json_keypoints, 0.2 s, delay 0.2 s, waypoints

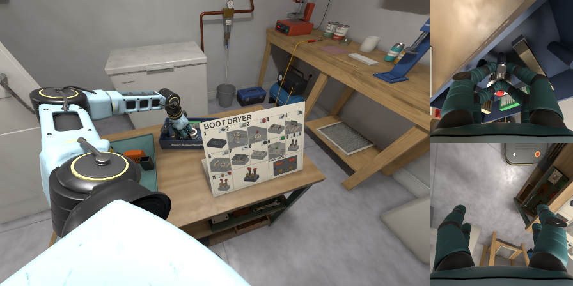R 382 -261 313, 0 0 -100, 0 100 0, 112, tips 19 -66 131, 19 66 131, -19 66 131, -19 -66 131. L 417 533 57, 17 0 -99, -2 100 0, 10, tips 18 13 130, 19 -13 130, -19 -5 128, -19 5 127. Base. Head 42 48. Camera 110 53 606, 50 45 -74, 67 -74 0
{"right": {"points": [381.6, -260.9, 433.2, 381.5, -326.5, 313.0, 381.6, -194.8, 313.3], "thumb": [18.6, -65.8, 131.2], "index": [18.6, 65.7, 131.2], "middle": [-18.6, 65.7, 131.2], "ring": [-18.6, -65.7, 131.2]}, "left": {"points": [396.0, 533.4, 175.7, 416.2, 548.4, 57.4, 416.9, 518.2, 57.6], "thumb": [18.0, 13.1, 129.7], "index": [18.6, -13.3, 129.9], "middle": [-18.6, -5.0, 127.6], "ring": [-18.6, 5.2, 127.5]}, "base": [0.0, 0.0, 0.000], "head": [0.734, 0.839]}

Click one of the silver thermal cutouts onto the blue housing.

{"right": {"points": [381.7, -259.9, 433.4, 381.6, -325.5, 313.3, 381.8, -193.8, 313.5]}, "left": {"points": [395.7, 533.6, 177.7, 416.3, 543.5, 59.4, 416.8, 523.1, 59.5], "thumb": [18.1, -6.0, 121.0], "index": [18.6, 15.9, 113.4], "middle": [-18.6, 15.8, 114.6], "ring": [-18.6, -15.3, 114.5]}, "base": [0.7, -0.2, 0.000]}
